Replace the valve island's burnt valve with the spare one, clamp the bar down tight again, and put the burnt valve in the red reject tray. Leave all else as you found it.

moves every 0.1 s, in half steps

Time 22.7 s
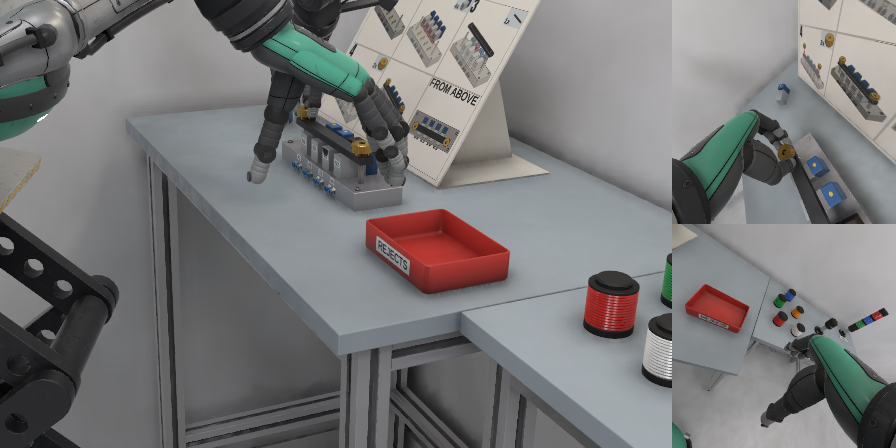C522 R496577460500600500598500517096t515488623i521606624m504606625r487607622l472604602e435544379 L489603609501600500535500406018t515470624i522437625m504437625r490457556l478458550e427541628

Lt500471488i499515494m502515493
Lt500490497i500505498m501505498
Lt500501500i500499500m499500500
Lt500501500i499498500m499499500
Lt499501500i499498500m499498500
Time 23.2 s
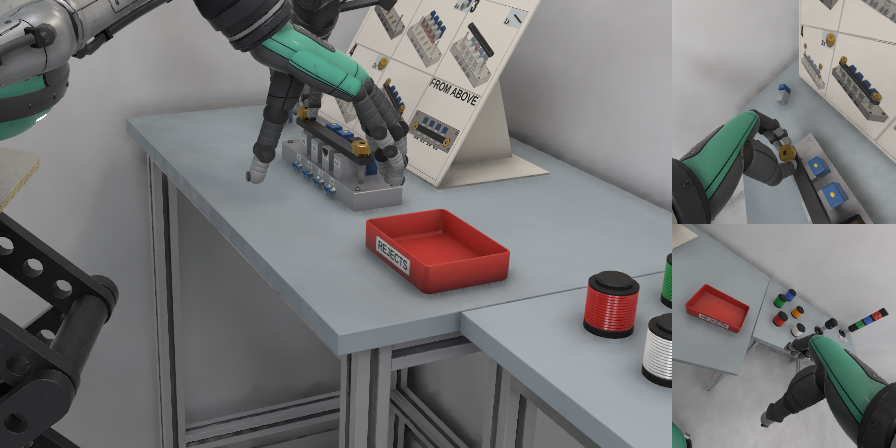C522 R496577460500600500598500517096t515488623i521606624m504606625r487607622l472604602e435544379 L489603609501600501535500406024t516474624i522435625m503436625r490457556l478458550e426541628

Lt499501499i499498500m500497500
L498500500t499505499i500494500m500494500r500501501l500501501
Lt499505500i501494500m501495500r500501502l501503503
Lm502496500r500502506l500501504
Lt500501501i502499500r500501504l501502504
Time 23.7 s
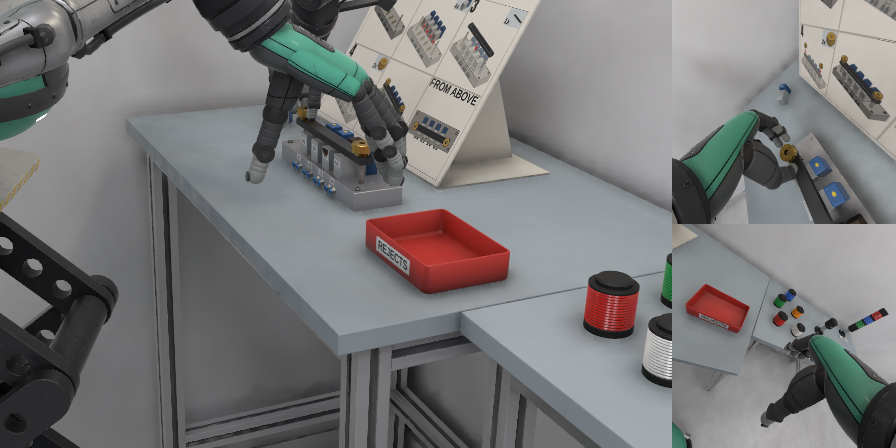C522 R496577460500600500598500517096t515488623i521606624m504606625r487607622l472604602e435544379 L489603609500600500535500406035t514479624i523428625m505429625r490458559l478460554e426541628

L500500500500506500500m502499500r500502507l501501505
L500500500500538500500r500501505l501501504
L498500500500574502500l500500503
L496498499500594500500r500500502
L498498500500596500500l500500501
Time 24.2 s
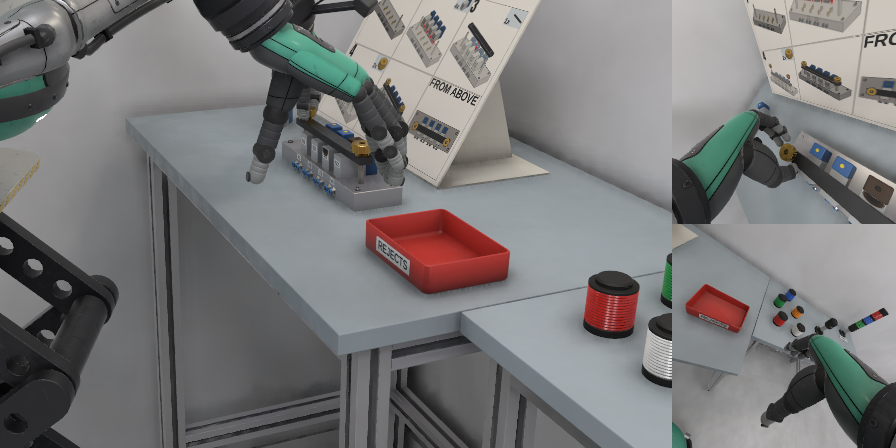C522 R496577460500600500598500517096t515488623i521606624m504606625r487607622l472604602e435544379 L489603609500600500483500401035t515478624i524429625m506429625r490460565l478461558e416542630

L498498500500596500500
L498500500500598500500
L498498502498598498500
L498498502498596498500e397500485
L498498502498596498500
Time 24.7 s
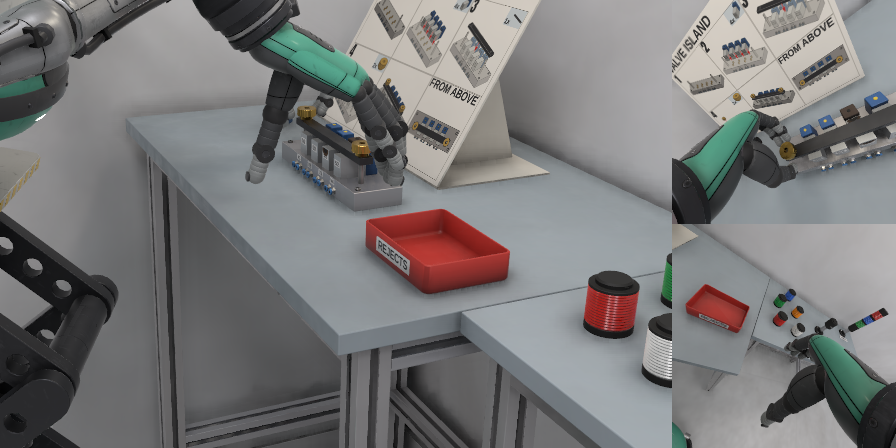C522 R496577460500600500598500517096t515488623i521606624m504606625r487607622l472604602e435543379 L488603609499600501414499450035t515478624i524429625m506429625r490460566l478461559e391541629

L500500500498596500500
L500500502498592500500
L502498502498584498500
L502498502498580498500
L502498502498582500500
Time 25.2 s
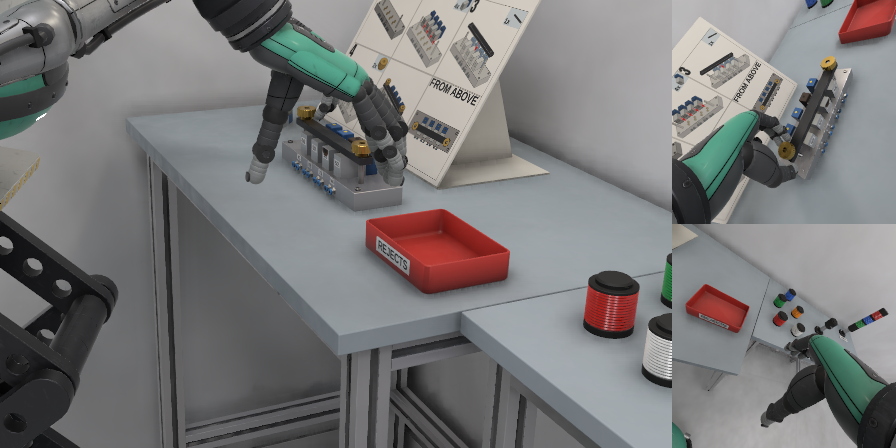C522 R496577460500600500598500517096t515488623i521606624m504606625r487607622l472604602e435543379 L488603609499600501403499526035t515478624i524429625m506429625r490460566l478461559e383538627

L502498502498586500500
L502498500496590499500
L502498498496594499500
L502498498498598500500
L502498498500598500500
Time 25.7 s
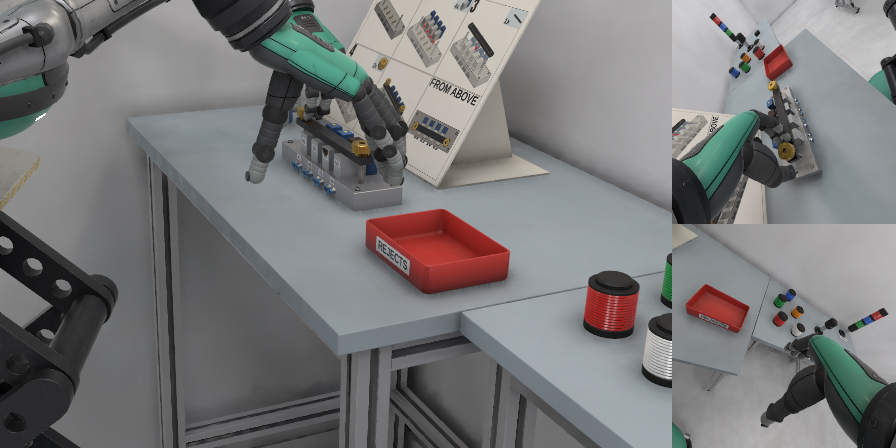C522 R496577460500600500598500517096t515488623i521606624m504606625r487607622l472604602e435543379 L488603609501600501455500589035t515478624i524429625m506429625r490460566l478461559e396540630

L502500498500596502500
L500500498500596502500
L500498500500598502500
L500498500502598502500
L500500500502596502500
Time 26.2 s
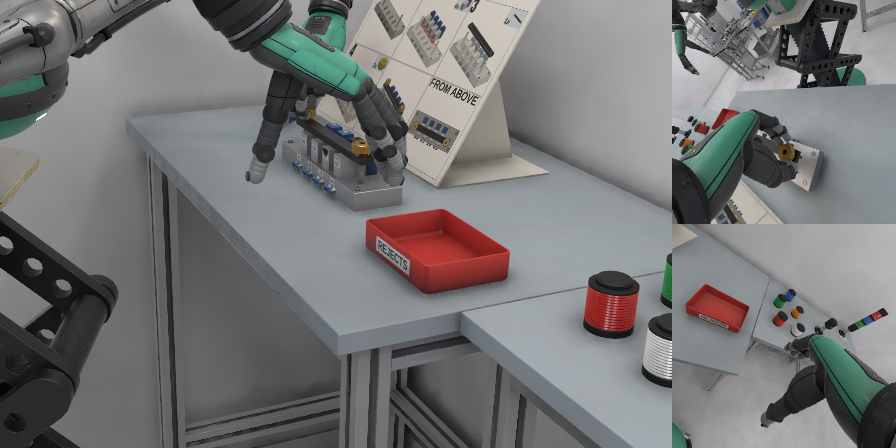C522 R496577460500600500598500517096t515488623i521606624m504606625r487607622l472604602e435543379 L488603609501600500539500592035t515478624i524429625m506429625r490460566l478461559e418542630

L500500498502582502500
L500500498502548502500e539498490
hold
hold
Lt500495500i500503500m500504500
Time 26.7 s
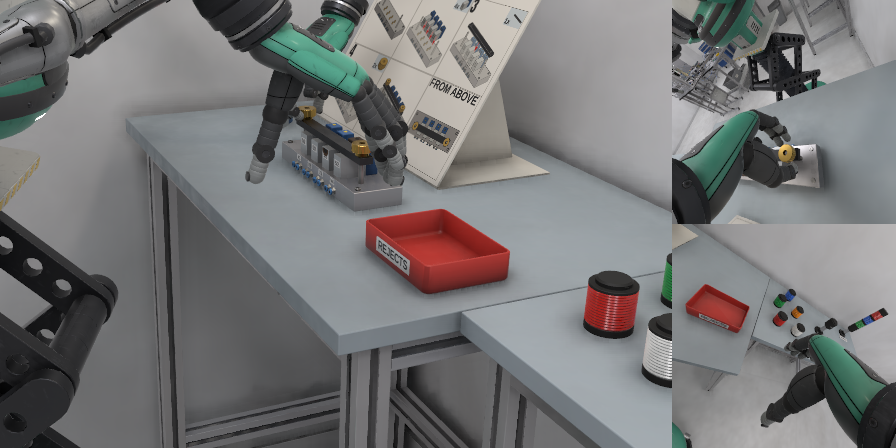C522 R496577460500600500598500517096t515488623i521606624m504606625r487607622l472604602e435543379 L488603609500600500564500577035t515478624i524429625m506429625r490460566l478461559e427542628

Li500504500
Lt500495500m500504500
Lt500495500i500504500m500504500
Lt500495500i500504500m500504500
Lt500501500m500504500
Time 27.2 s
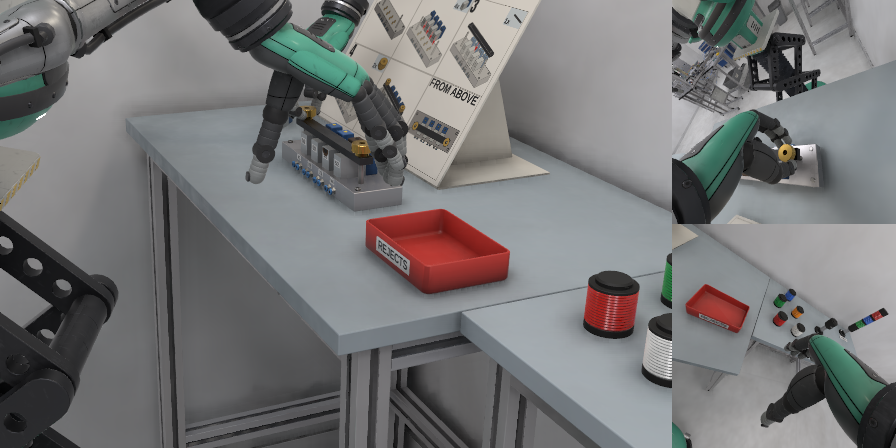C522 R496577460500600500598500517096t515488623i521606624m504606625r487607622l472604602e435543379 L488603609500600500564500577023t515473625i524435625m506434625r490460566l478461559e427542628

Li500504500m500499500
Li500504500m500499500
Li500502501
Lt501485497i499504499m500507498r500500499
Lt502474492i498510496m499512495r500500497l501499498
Lt502477493i498509496m499511496
L500498500500492500500t503475491i498511495m499512495r500500497l501499497
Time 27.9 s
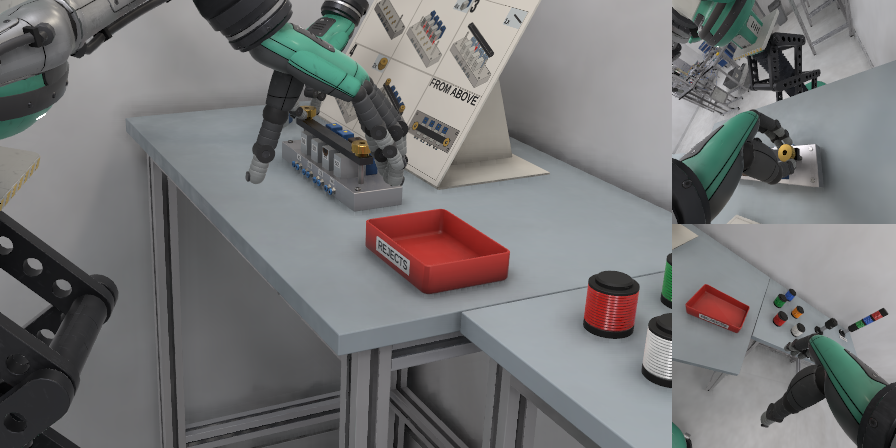C522 R496577460500600500598500517096t515488623i521606624m504606625r487607622l472604602e435543379 L488603609500600500564500577020t515471624i524437625m506436625r490460564l479460557e427542628

L500498500500470500500t503472489i498513495m500514494r500500497
L498498500500450500500l500500498
L498498500500442500500r500500497l500500498
L498498500498442500500t504469487i497515494m499516493l500500498
L498498500498442498500t504468487r500499497l500499498
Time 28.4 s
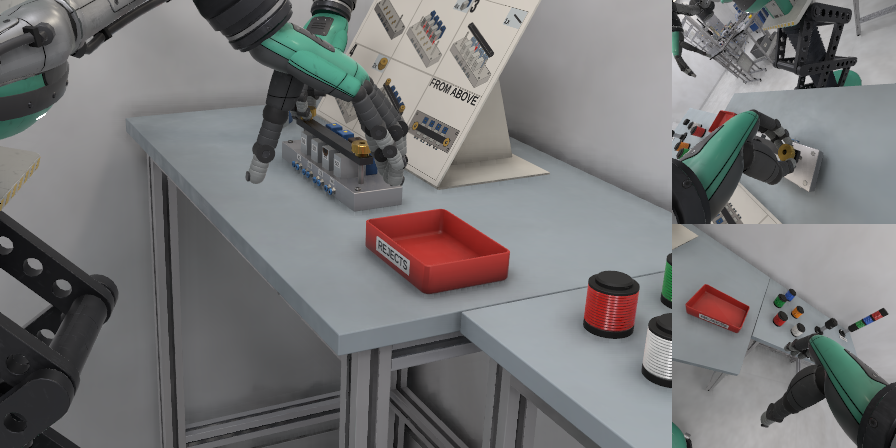C522 R496577460500600500598500517096t515488623i521606624m504606625r487607622l472604602e435543379 L488603609500600500529500596019t515471624i524437625m506436625r490460560l479460554e418541630

L500498500500442498500t504469487r500499497l500499498
L500498500500442500500t504467486i497516494m500517492l500499498
L500498500500444500500r500499498l500499498
L500498502500444500500t503465484i498518493m500518491
L500498502500442498500r499499499e444502502
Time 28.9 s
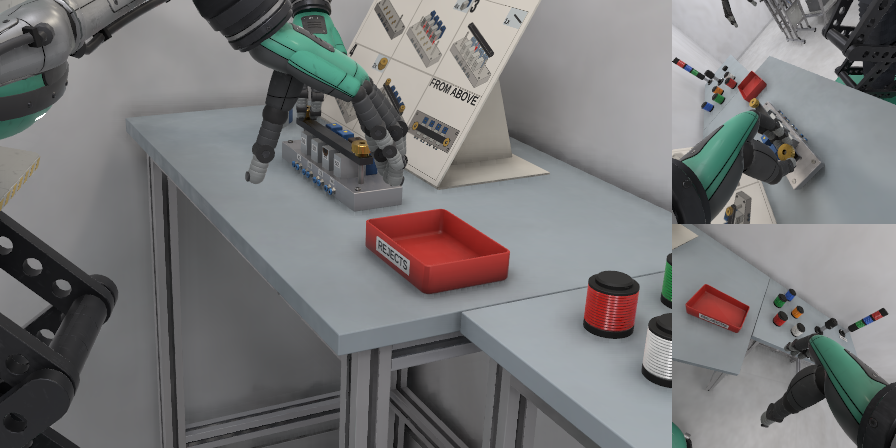C522 R496577460500600500598500517096t515488623i521606624m504606625r487607622l472604602e435543379 L488603609499600500477500597019t515470624i523437625m505436625r490458556l478458551e405540631

L500498502500442498500t504463482i497520493m500520491r499498499
L500496500500442498500
L500496502500442500500
L502498502500442500500
L502498502500444498500e455498492
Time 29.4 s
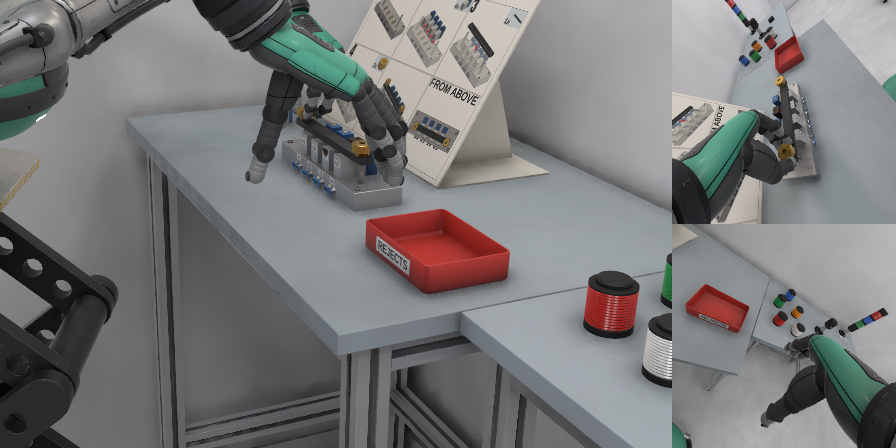C522 R496577460500600500598500517096t515488623i521606624m504606625r487607622l472604602e435544379 L488603609499600500431500573018t516469624i523437625m503436625r490457556l478458551e392540629

L500496502500444498500t502464482i497521491
L499498504500442500500
L499498504502442500500
L499498504502442500500t500464482m502520490
L499498504502442500500
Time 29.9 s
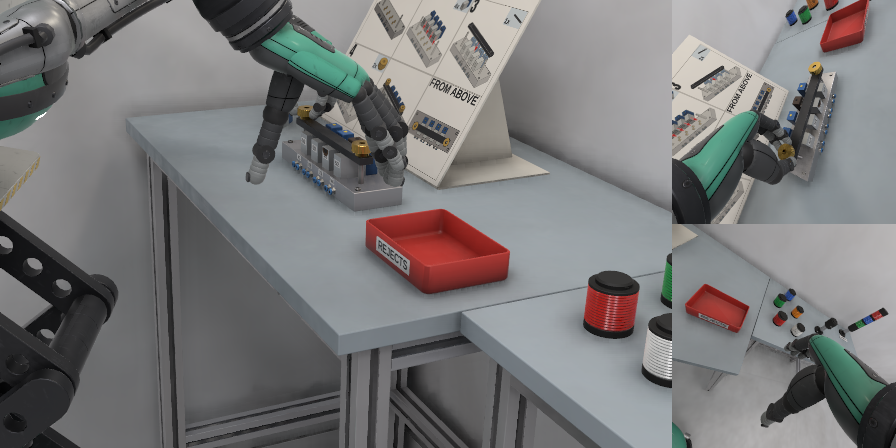C522 R496577460500600500598500517096t515488623i521606624m504606625r487607622l472604602e435543379 L488603608500600500404500529018t516469624i523437625m503436625r490457556l478458551e384537627

L497498503502442500500e491496496
L497498503502442500500
L497498505502442500500
L497498505502442500500
L497498505502440502500
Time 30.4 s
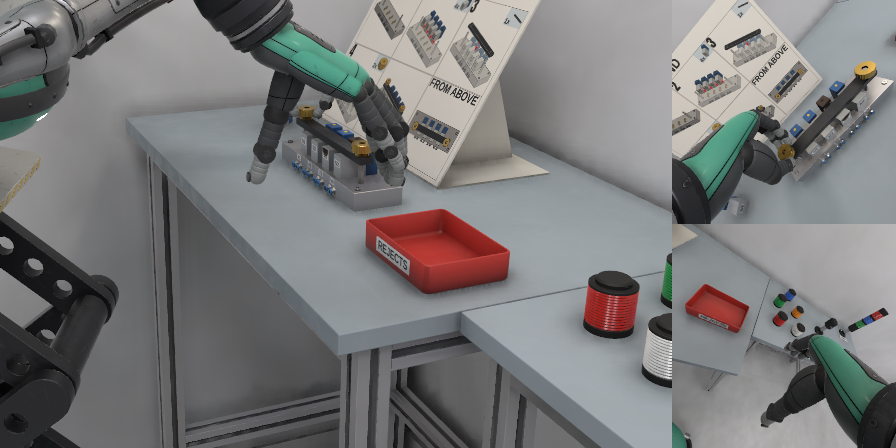C522 R496577460500600500598500517096t515488623i521606624m504606625r487607622l472604602e435543379 L489603608501600499402501478018t515469624i523437625m505435625r490457556l478458551e384536627

L497498505502440502500
L497498505502440500500
L495498505502442500500t501464483i498520492
L495498505502442502500
L495498505501440504500
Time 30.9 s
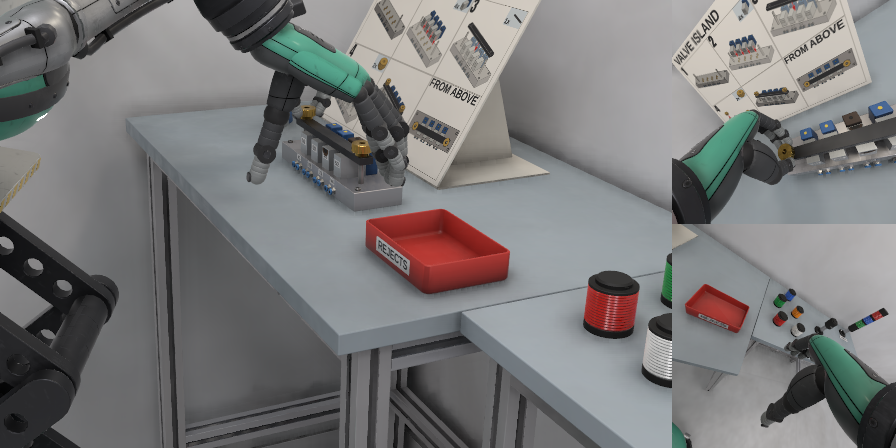C522 R496577460500600500598500517096t515488623i521606624m504606625r487607622l472604602e435543379 L489603608501600499427500432018t515469624i525437625m505435625r490457556l478458551e394538630

L495496505502440502500
L495496505503442503500
L495496505502442502500
L495496505501440504500
L493496505501440504500
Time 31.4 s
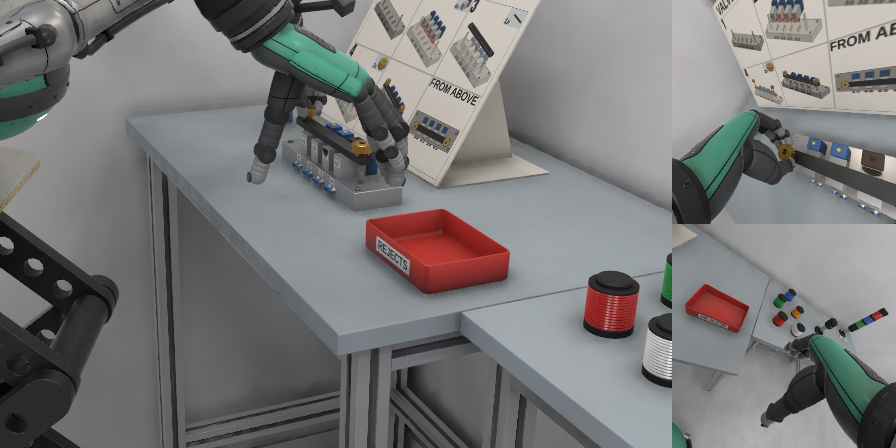C522 R496577460500600500598500517096t515488623i521606624m504606625r487607622l472604602e435543379 L489602608501600499471500404018t514470624i525438625m505436625r490457556l478458551e410541631

L493498503502440502500
L493498503502442502500
L493496503501442504500
L493496503501442504500e547502490
L493496503502450502500
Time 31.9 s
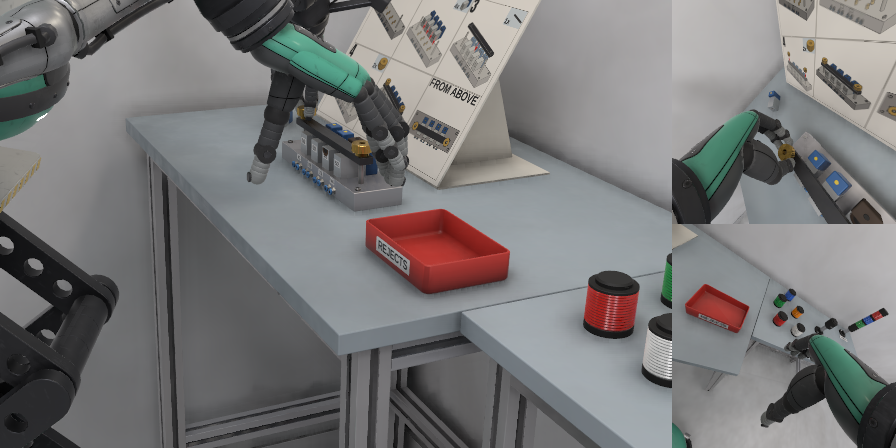C522 R496577460500600500598500517096t515488623i521606624m504606625r487607622l472604602e435543379 L489603609501600500522500403018t514470624i525438625m505436625r490457556l478458551e424543629

L492496500500472502500
L492496500500490502500
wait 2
Lt501476491i497511496m500513494
Lt500496499i499502499m500503499
Lt500501500i500499500m500499500
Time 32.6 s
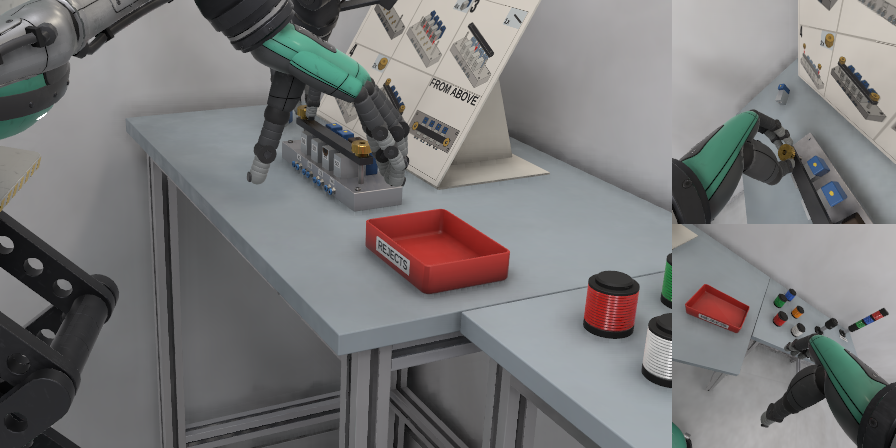C522 R496577460500600500598500517096t515488623i521606624m504606625r487607622l472604602e435543379 L489602609501600500535500406020t514471624i525438625m505435625r490457556l478458551e426543628

Lt500501500i500499500m500498500
Lt499501500i500498500m500498500
Lt499501500i500498500m500497500
Lt500506499i500493500m500493500r500502502l500501502
Lt500506500i499492500m500495500r500501504l500501503
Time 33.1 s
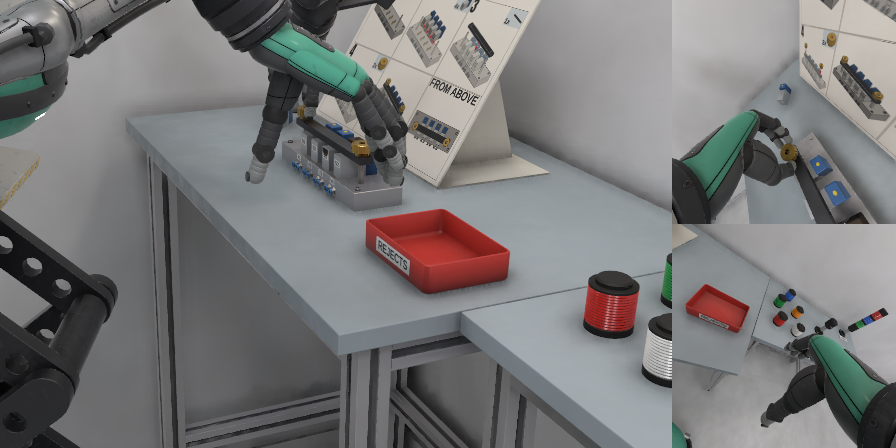C522 R496577460500600500598500517096t515488623i521606624m504606625r487607622l472604602e435543379 L488602609501600500535500406028t514475624i525433625m505431625r490457556l478458551e426543628

Lt501504500i499495500m501497500r500502507l501502506
Lt501501500m501500500
L500500500500514502500t501499500r500500504l500500503
L500500500500550500500r500500502l500500502
L498500500500582500500r500500502l500500502
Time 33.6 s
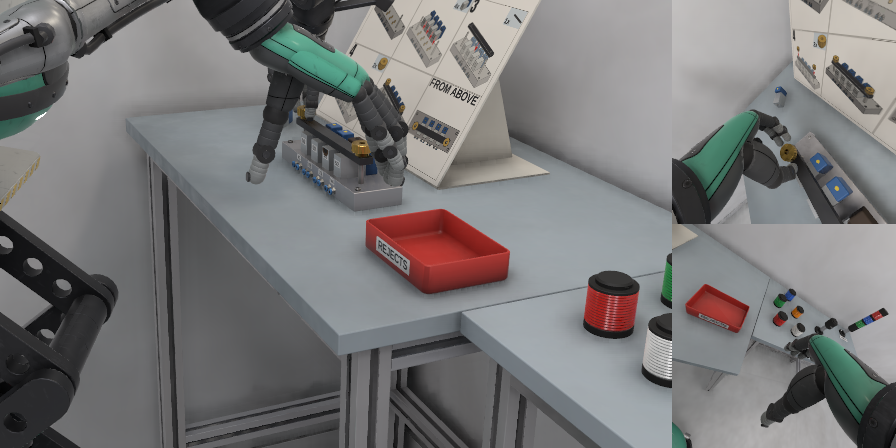C522 R496577460500600500598500517096t515488623i521606624m504606625r487607622l472604602e435543379 L489602609500600500520500402035t515478624i524428625m506428625r490459563l478460557e423543629

L498500500500594500500l501501502
L498498500500596500500r500500502
L500498500500598498500r500501501e398490506
L500498500500598498500r500501501
L500498498498598498500
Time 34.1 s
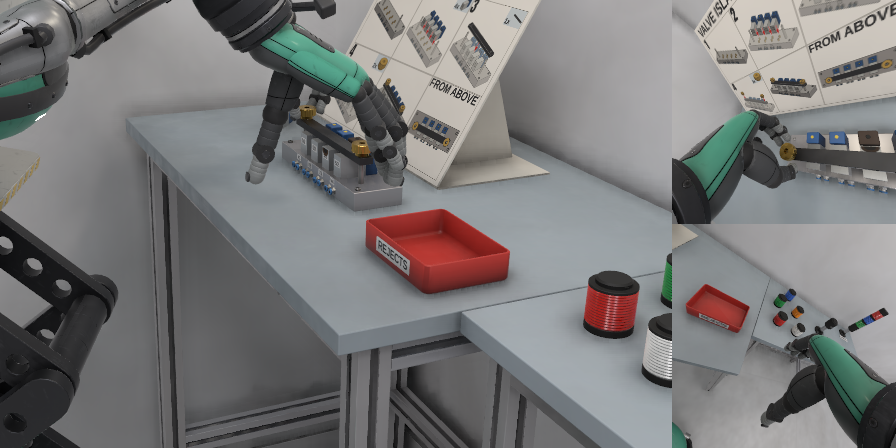C522 R496577460500600500598500517096t515488623i521606624m504606625r487607622l472604602e435543379 L489602609499600500439500421035t515478624i524428625m506428625r490460566l479461559e399540631

L498498500498598500500
L498500502498598500500e424490483
L500500502498594498500
L500498502498586498500e475478490
L500498502498580498500
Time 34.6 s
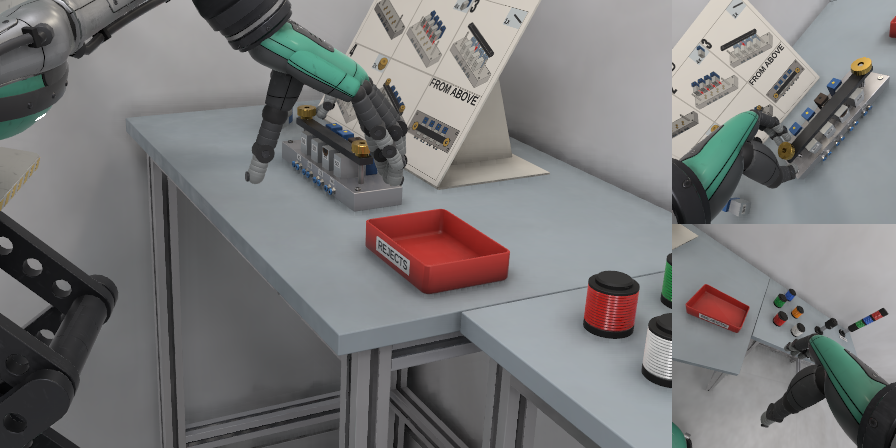C522 R496577460500600500598500517096t515488623i521606624m504606625r487607622l472604602e435543379 L488603608499600501400499494035t515478624i524428625m506428625r490460566l479461559e384536627

L502498502498578498500
L503498505498578498500
L503498503498582500500
L502498500498590500500
L502498500498596500500
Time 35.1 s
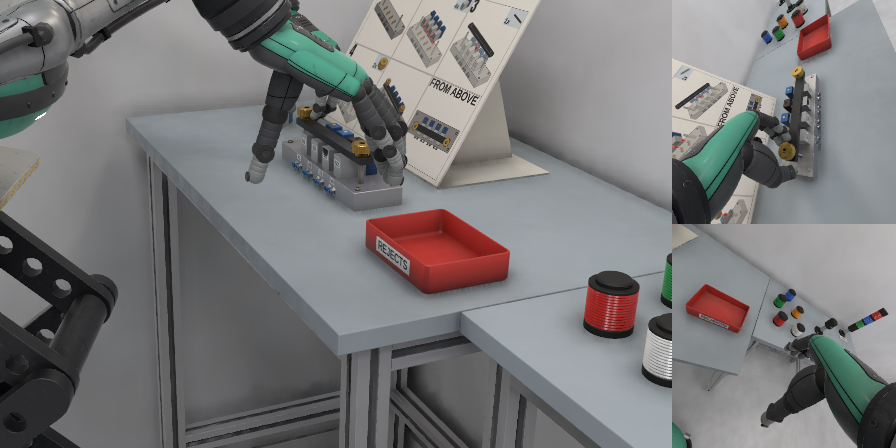C522 R496577460500600500598500517096t515488623i521606624m504606625r487607622l472604602e435543379 L488603609500600501422499562035t515478624i524428625m506428625r490460566l479461559e390537629

L502498500498598500500
L502500500500598500500
L502500500500596500500
L502500500500596502500
L502500500502598502500
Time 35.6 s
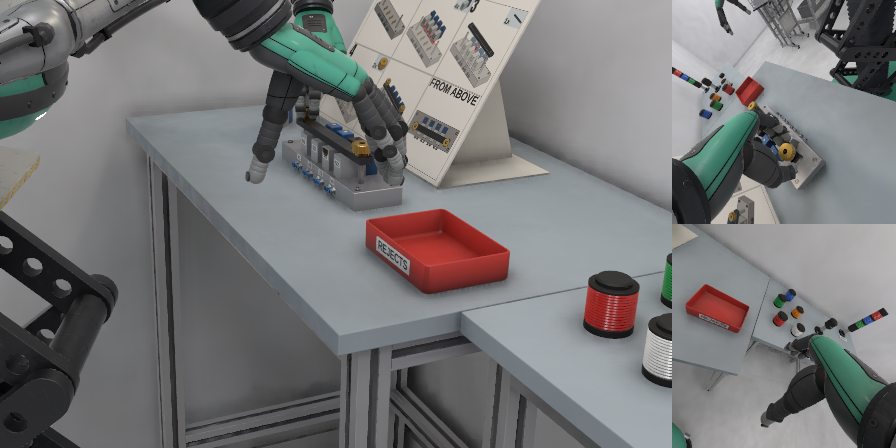C522 R496577460500600500598500517096t515488623i521606624m504606625r487607622l472604602e435543379 L488602609501600499498501600035t515478624i524428625m506428625r490460566l479461559e410541631

L502500502502598500500
L502500502502596500500
L500500500502578502500e565500486
L500500500503542503500
L502498502504514501500
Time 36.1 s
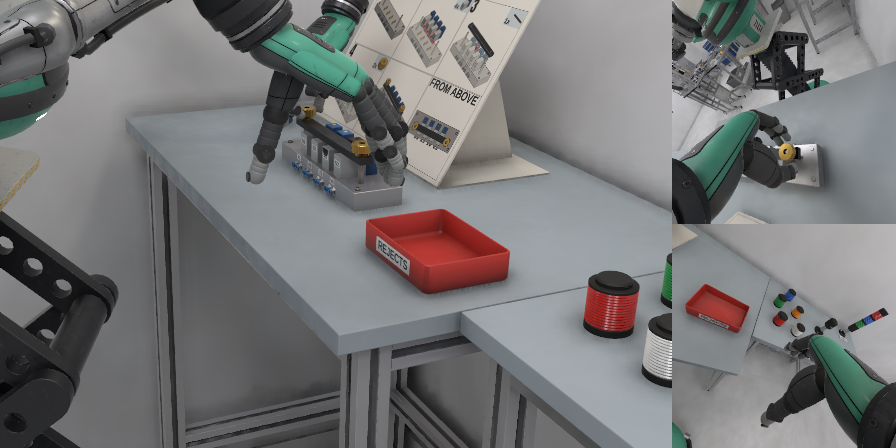C522 R496577460500600500598500517096t515488623i521606624m504606625r487607622l472604602e435543379 L489602609500600499563500578035t515478624i524428625m506428625r490460566l479461559e427542628

hold
Lt500496500i499505500m500505500
hold
Lt500496500m500505500
Lt500496500i500505500m499500500
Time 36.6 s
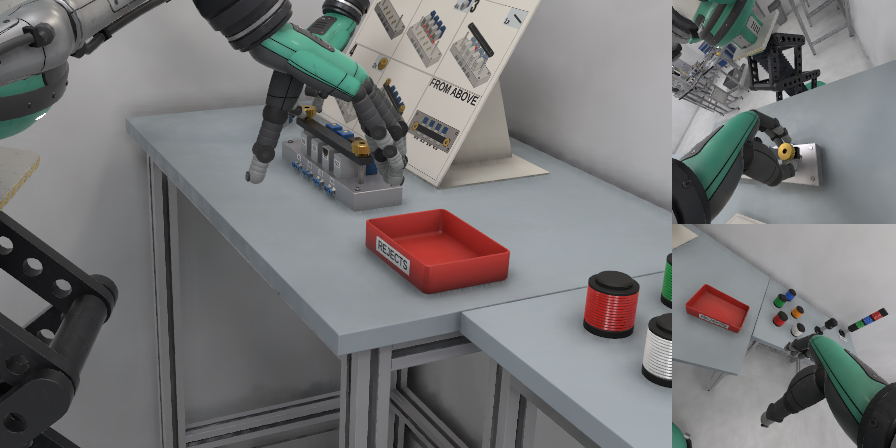C522 R496577460500600500598500517096t515488623i521606624m504606625r487607622l472604602e435543379 L489602609500600500564500577027t515474624i523433625m506432626r490460566l479461559e427542628

Lm500499500
L500500500t500496500i501500500
Lt500496500i500499500
Lt500501500i500502500m500501500
Lt501490497i499508498m500506498r500500499l500500499
Lt502482494i498512497m499510496r500500497l501500497
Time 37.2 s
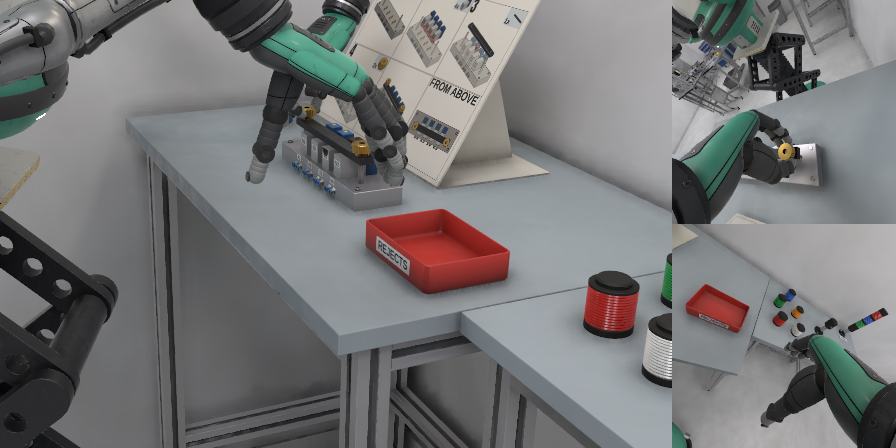C522 R496577460500600500598500517096t515488623i521606624m504606625r487607622l472604602e435543379 L489602609500600500564500577022t515470624i524435626m506432625r490460565l479461559e427542628

L500500500500490500500t502480493i498512496m499510496
L500500500500468500500t502477492i498513496m499511496r500500497
L498498500498450500500t503474490i498515495m500513495r500500497l501500497
L498498500498442500500t503473489
L500498500500442500500i497515495m500513495r500500497
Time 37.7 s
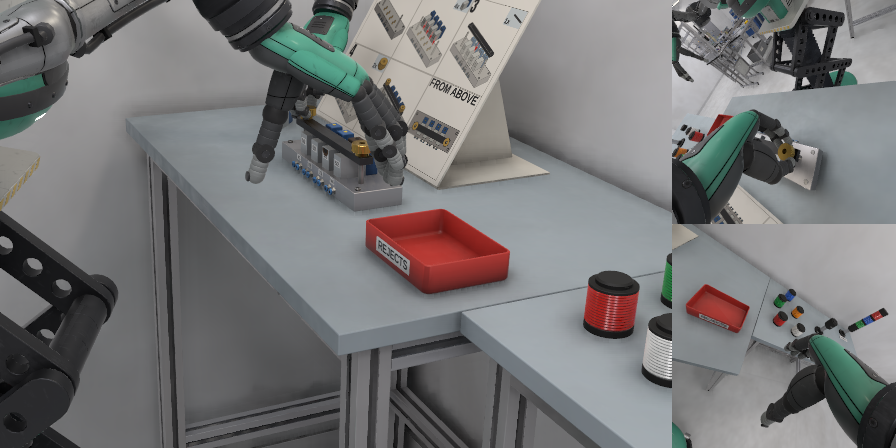C522 R496577460500600500598500517096t515488623i521606624m504606625r487607622l472604602e435543379 L489602609500600500533500594019t515469624i524436625m506433625r490460561l479461555e421542630

L500498500500442500500r500499497l500500498
L500498498500442498500
L500498498500442498500t504472489i497516495m500514495r500499497l500499498
L500498498500442498500
L500498500500444500500t504470487i498517494m499515494r500499498l500499499
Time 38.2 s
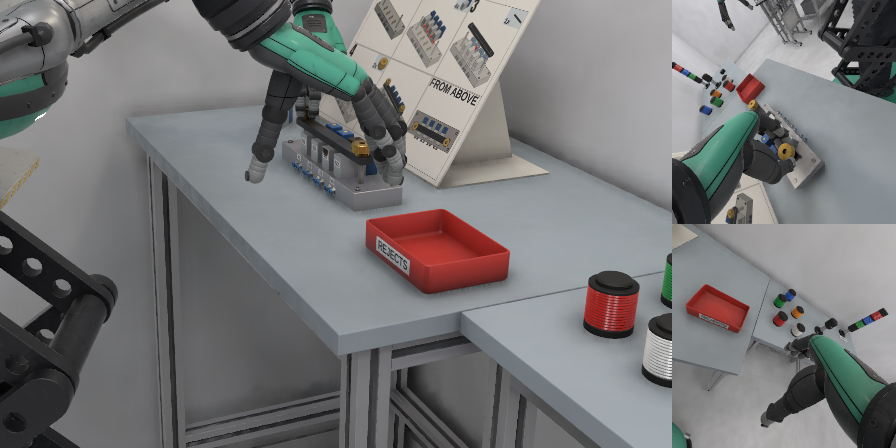C522 R496577460500600500598500517096t515488623i521606624m504606625r487607622l472604602e435543379 L488602609500600501481499598019t515469624i524436626m507433625r490459557l479460552e407540631

L500498500498444500500t503469487m499515494l500499499
L502498500498442498500r500499499e447502498
L502498500500442498500t503472489i497515495m500513495r499499499l500499499
L502498500500442498500t503471488r499498499
L502498500500442500500t504468485i496517493m499515493l500499500
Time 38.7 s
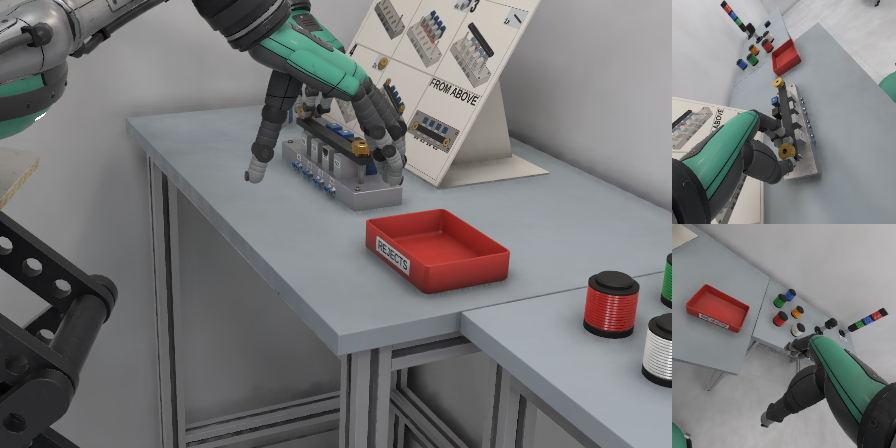C522 R496577460500600500598500517096t515488623i521606624m504606625r487607622l472604602e435543379 L488602609500600500434500575019t515469624i525437625m506434625r490457556l478459551e394540630

L502498500500444500500t505464482i495519492m499517492
L502498500500444500500t505462481i495520492m499518492
L502498500502442500500
L503498503502442500500
L503498503502442498500
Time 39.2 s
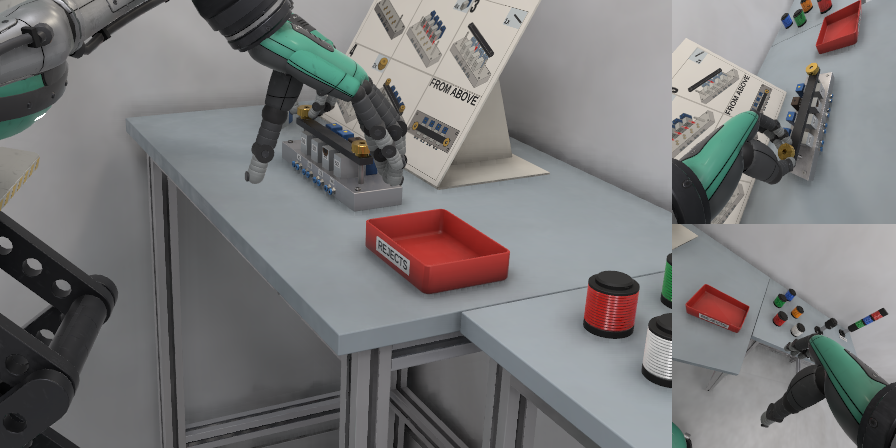C522 R496577460500600500598500517096t515488623i521606624m504606625r487607622l472604602e435543379 L488602608499600500406500533019t515469624i523436625m505434625r490457556l478458551e386536628

L503498503502442498500e487490495
L503496503502442500500
L503496505500442500500
L503496505502442500500
L501496504502442500500
